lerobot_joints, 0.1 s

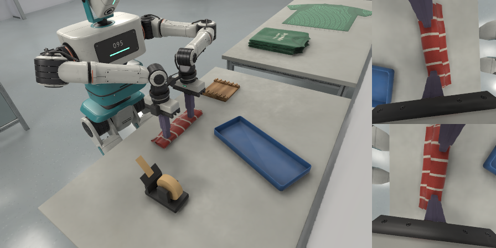R joints 109 20 -114 89 -71 74 147, 483 -81 28, 0 0 -100, 99 11 0, 0. L joints 90 23 -88 92 -90 92 -15, 470 73 28, 0 0 -100, -99 -11 0, 0. Torso joints 301. Base. Camera 1065 -519 659, -57 53 -63, 73 68 -8
{"right_j1.pos": 108.9, "right_j2.pos": 20.0, "right_j3.pos": -114.0, "right_j4.pos": 89.3, "right_j5.pos": -71.3, "right_j6.pos": 73.7, "right_j7.pos": 146.8, "right_grip.pos": 0, "left_j1.pos": 89.7, "left_j2.pos": 23.4, "left_j3.pos": -87.6, "left_j4.pos": 91.9, "left_j5.pos": -90.1, "left_j6.pos": 92.2, "left_j7.pos": -15.4, "left_grip.pos": 0, "t1.pos": 300.9, "forward.pos": 0.0, "left.pos": 0.0, "turn_left.pos": 0.0}

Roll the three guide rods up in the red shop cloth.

{"right_j1.pos": 108.4, "right_j2.pos": 19.4, "right_j3.pos": -114.0, "right_j4.pos": 87.6, "right_j5.pos": -71.2, "right_j6.pos": 73.9, "right_j7.pos": 145.8, "right_grip.pos": 0, "left_j1.pos": 89.6, "left_j2.pos": 22.9, "left_j3.pos": -87.7, "left_j4.pos": 90.4, "left_j5.pos": -90.3, "left_j6.pos": 92.0, "left_j7.pos": -16.5, "left_grip.pos": 0, "t1.pos": 300.6, "forward.pos": 0.0, "left.pos": 0.0, "turn_left.pos": 0.0}
